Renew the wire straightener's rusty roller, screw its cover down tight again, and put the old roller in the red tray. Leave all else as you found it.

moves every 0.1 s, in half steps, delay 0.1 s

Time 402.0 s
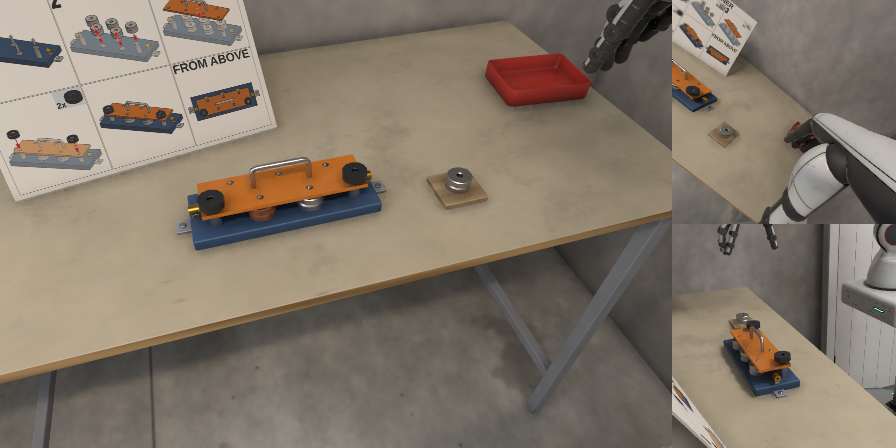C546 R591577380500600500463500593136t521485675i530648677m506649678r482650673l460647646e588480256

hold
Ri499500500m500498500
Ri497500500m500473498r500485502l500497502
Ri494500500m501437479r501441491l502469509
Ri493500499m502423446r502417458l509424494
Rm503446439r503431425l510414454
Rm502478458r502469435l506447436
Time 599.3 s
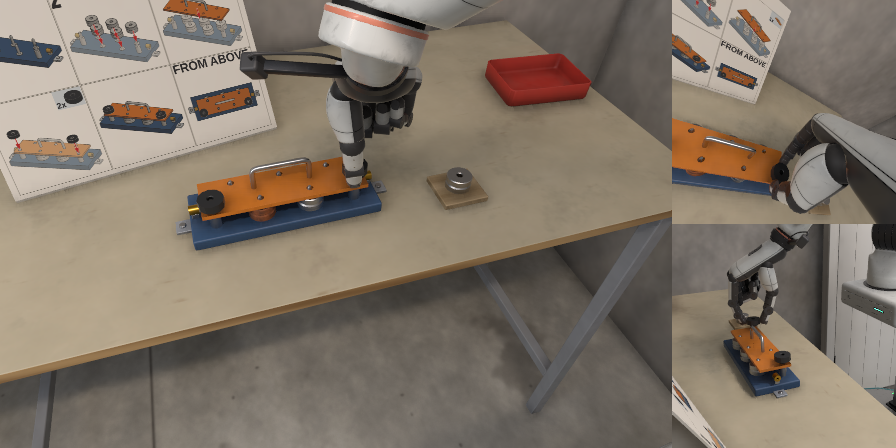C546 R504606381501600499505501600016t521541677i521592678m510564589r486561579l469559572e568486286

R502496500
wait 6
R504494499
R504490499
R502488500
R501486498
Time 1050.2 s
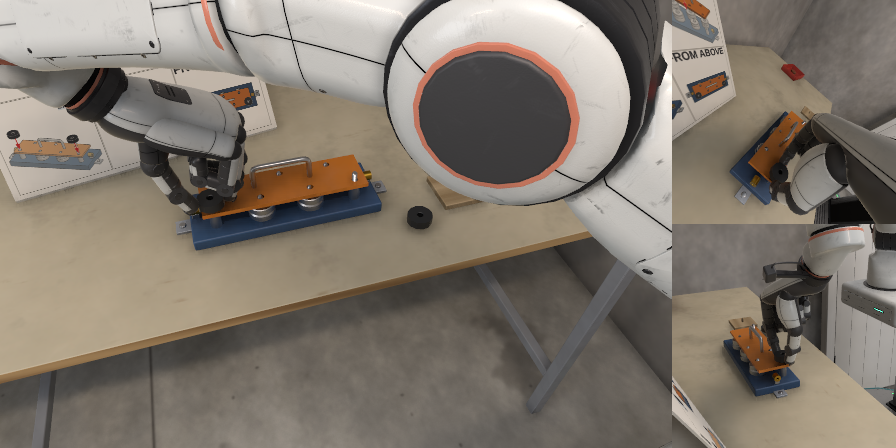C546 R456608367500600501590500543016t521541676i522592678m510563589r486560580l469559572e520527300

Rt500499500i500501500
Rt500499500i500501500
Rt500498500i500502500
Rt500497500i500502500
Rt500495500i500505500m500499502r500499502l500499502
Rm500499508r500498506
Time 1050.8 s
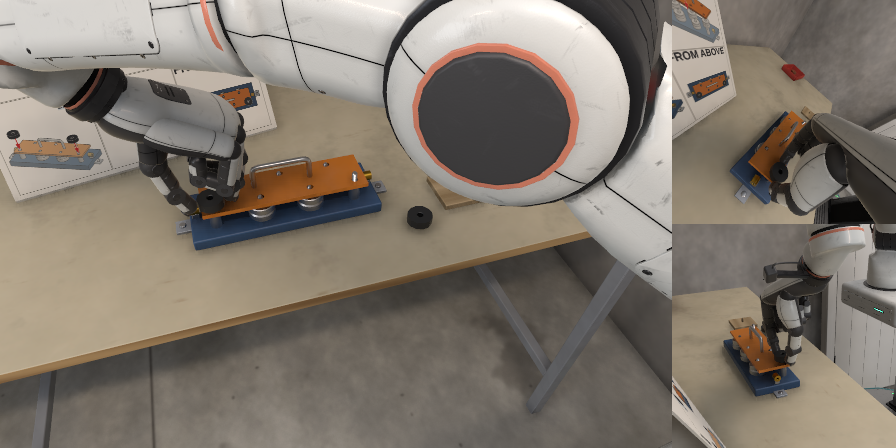C546 R456608367500600500590500544020t521538676i522595679m510564590r486560580l469559572e520527300

Rt500497500m499499508r500498505l501497507
Rm499500509r500498509l501499504
Rm500500503l501498507
R504496499500496500500m500500503r500499506l501499506
R504498501500488500500m500500503
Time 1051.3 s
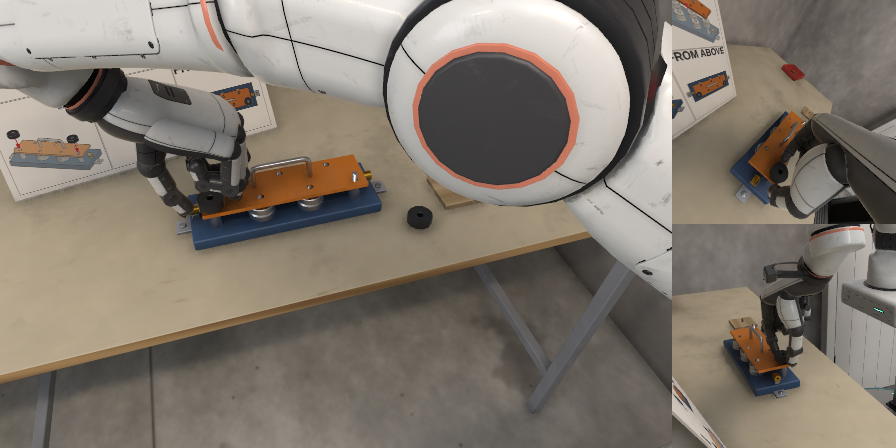C546 R456608367500600500590500544026t521534676i522600679m509562600r486557590l469557579e520527300

R502498500500478500500r500500502
R501498498500470500500m500500503l500500501
R501496498500462500500m500500503
R502496500500456500500r500500501
R502496500500456502500
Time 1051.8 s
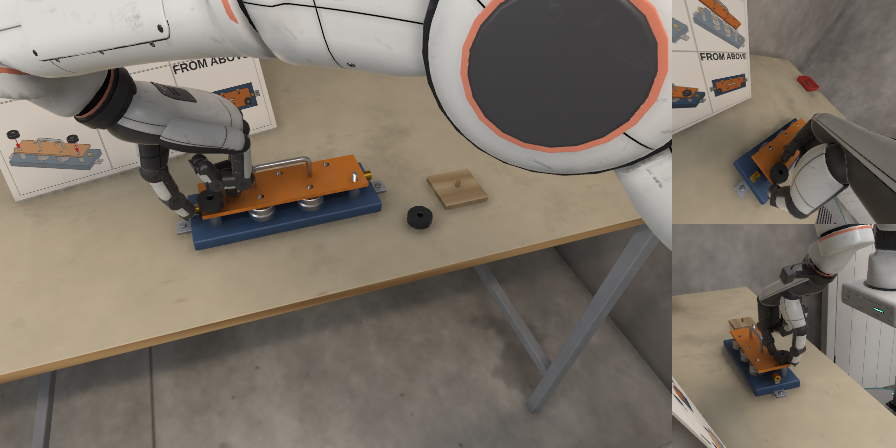C546 R456608367500600500577500563026t521534676i522600679m509562604r486557593l470556584e524519297

R503494497500454502500
R504494499500454502500
R504496499500456502500
R502498500502454501500
R502496500500454502500
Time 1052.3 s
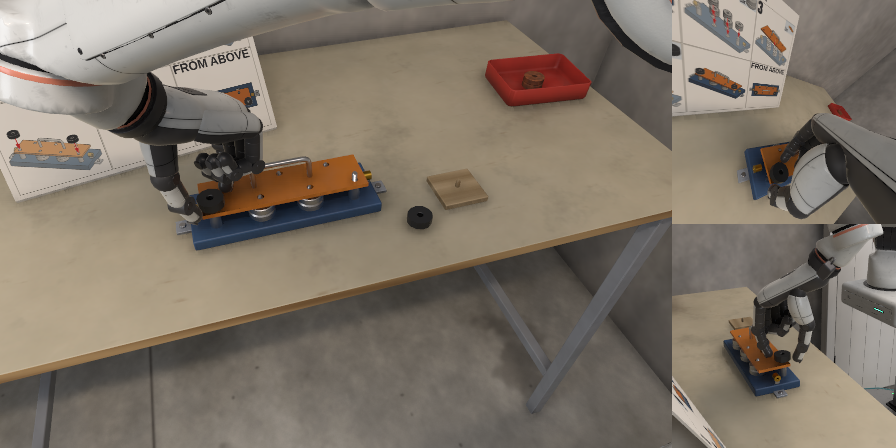C546 R456608367500600499543501590026t521534676i522600679m509562605r486557594l469556584e533506292

R504496499500456502500
R504496501500454502500
R504496499500456502500
R504496501500456502500
R504496501500454502500
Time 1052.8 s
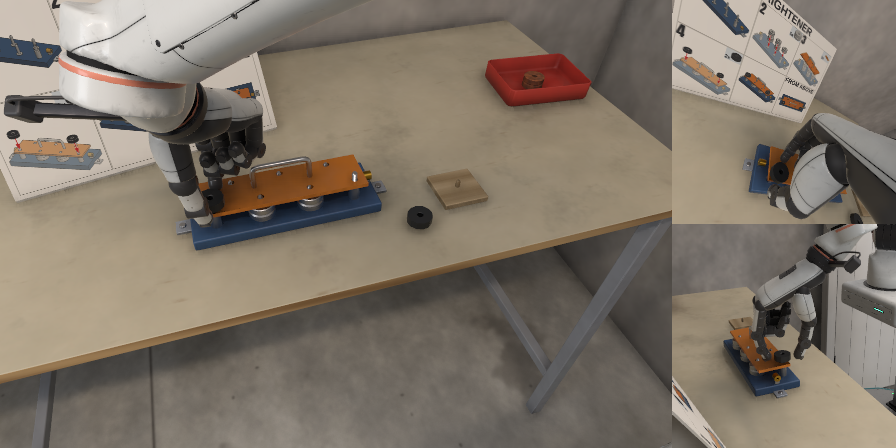C546 R456608367501600500501500600026t521534676i522600679m509562605r486557594l469556584e543498290

R502496500500454502500
R502496500500456502500
R504496499499456502500
R504496501499460502500
R504496501500464502500
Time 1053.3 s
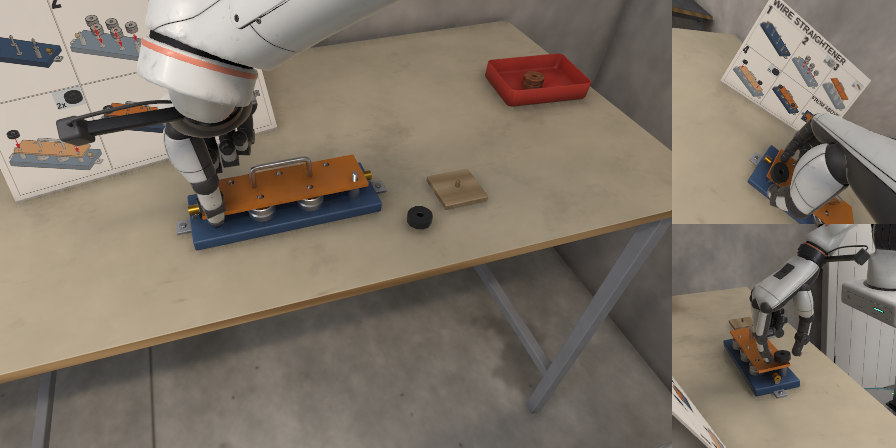C546 R457608366501600500459501591026t521534676i522600679m509562605r486557594l469556584e550493289

R502498501500476502500
R502496501499486502500
R504498501499494502500
hold
hold
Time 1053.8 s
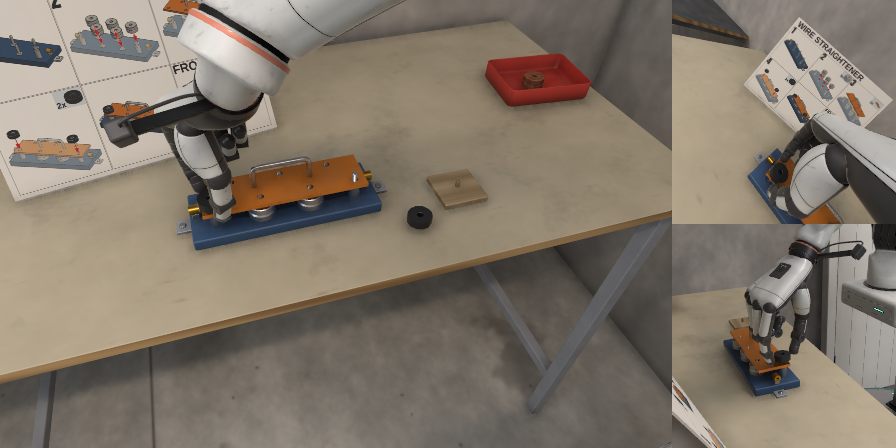C546 R457608367500600500441500581026t521534676i522600679m509562605r486557594l469556584e553492291

R502498500500500500500t500502500i499495499
Rt500508500i499490499
Rt500511500i500487500
Rt500511500i501489500
Rt500500499i500499499
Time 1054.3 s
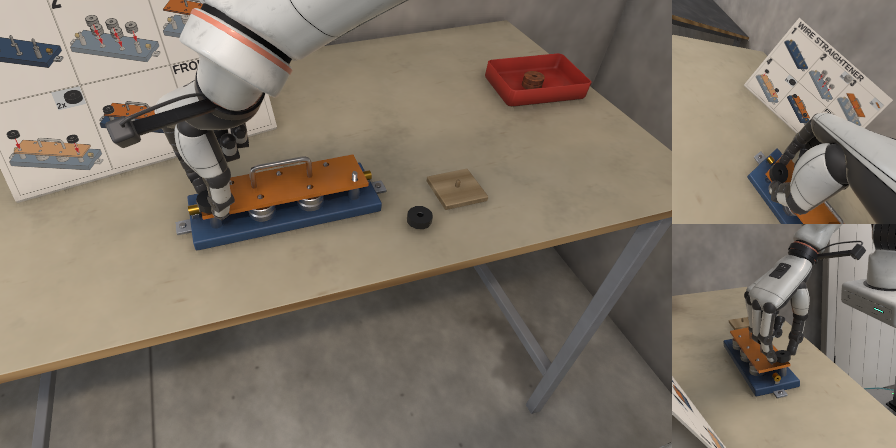C546 R457608367500600500441500581016t521540677i521592679m509562605r486557594l469556584e553492291

Rt501503498i501496497m500500498r500501498l501500498
Rt501507498i501492497m500499495r500500496l501501496
Rt501508498i501491498r500500496
Ri501491498m500500495r500500496l501501496
Rt501509498i502490498m500500495r500500496l501501497
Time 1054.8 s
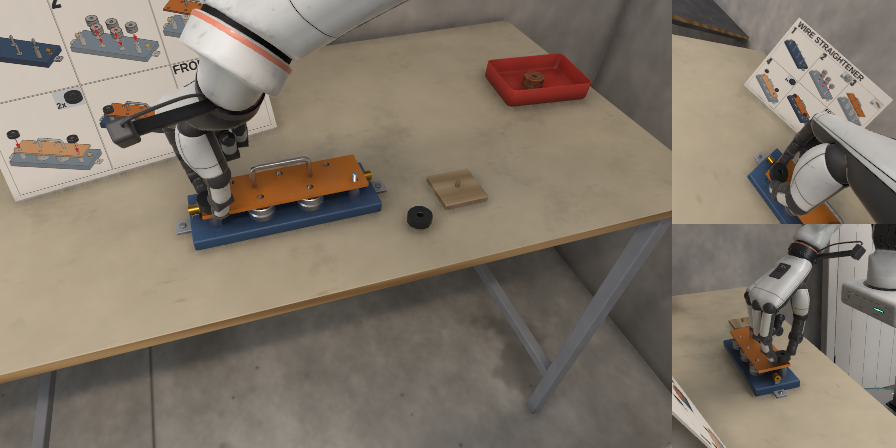C546 R457608367500600500441500581015t521540676i521592678m509561601r486557590l470557581e553492291

Rr500500496l500501497
Ri501490498m500500496r500501496l500501497
Rm500500496r499501496l500501497
hold
R503498497500504500500m500501496r499501496l500501497
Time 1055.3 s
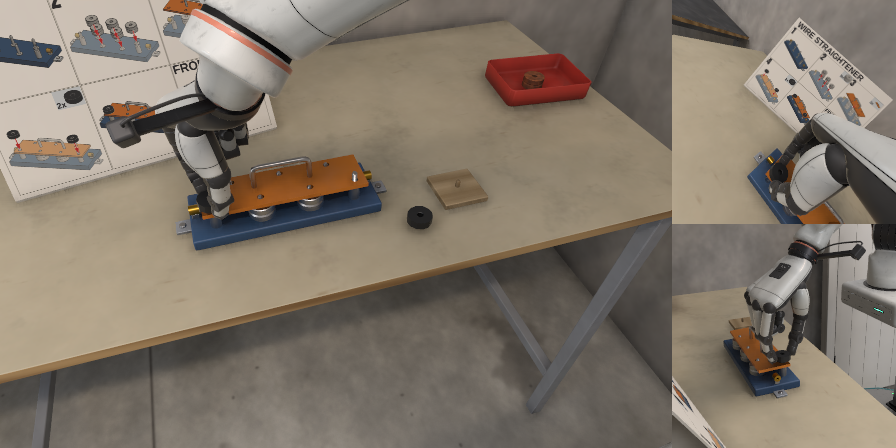C546 R457608367500600500441500581015t521540676i521592678m510562594r486558584l470558576e553492291

R503498497500508500500
R503498497500516500500
R503498497500524500500t501508498m500502498r500502499l500500499
R503498497500530500500
R503498497500534498500
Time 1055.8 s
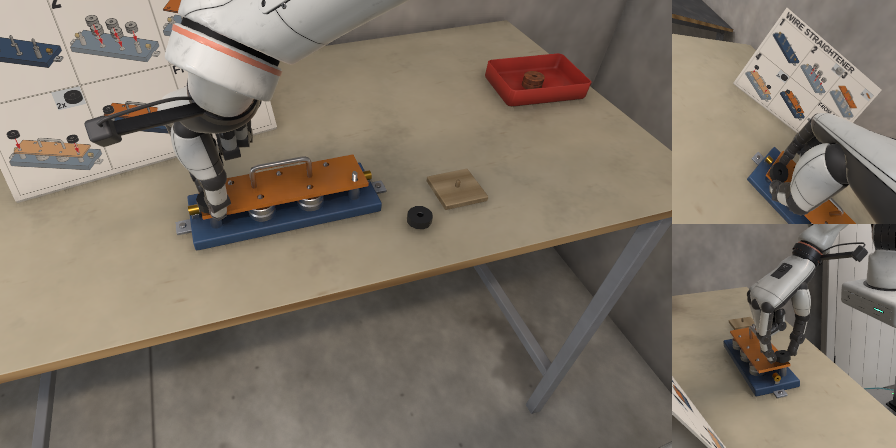C546 R457608367499600500453500588016t521541676i521592678m510564589r486559580l469559573e552492290

R501496498500536498500r500502499
R501498498500536500500
R503498497502536500500
R504496499501536498500
R502496500500536498500
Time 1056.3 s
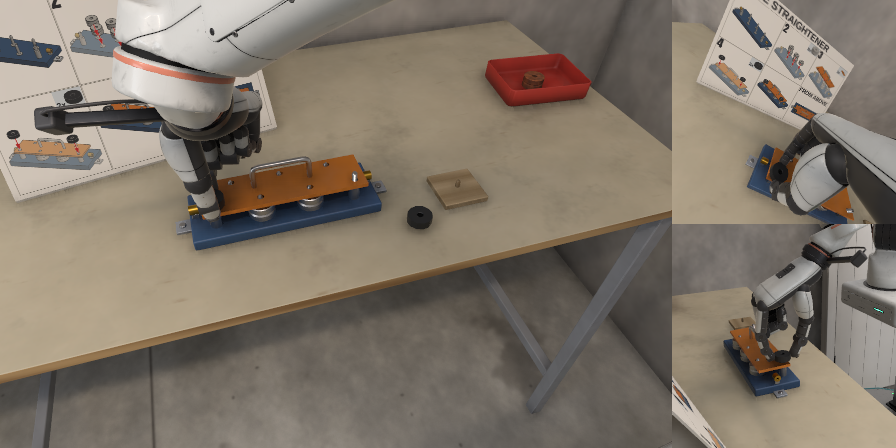C546 R457608367499600500482500598016t521541676i521592678m510564589r486561579l469559572e547495289

R502498500500536498500
R501496498500536500500
R501496498500534500500
R502498500500536498500
R502496500500536498500
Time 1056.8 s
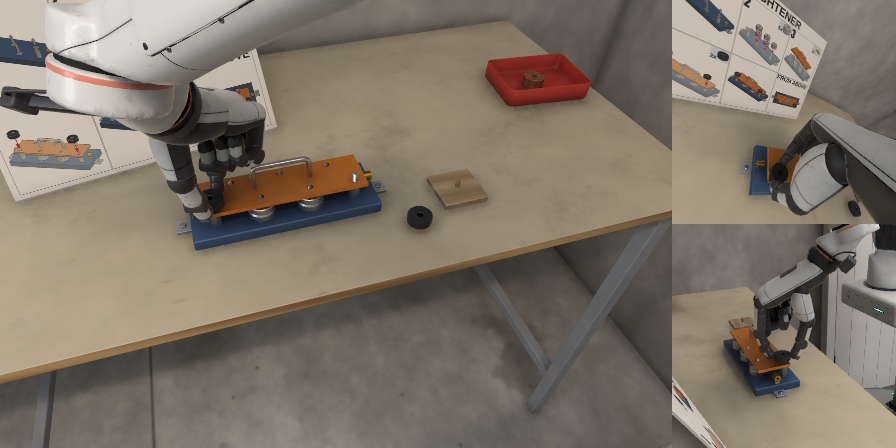C546 R457608367499600500519500598016t521541676i521592678m510564589r486561579l469559572e540499290

R501498498500534498500
R501498498500534500500
R501498498500534500500
R501498498500536498500
R502498500498536499500
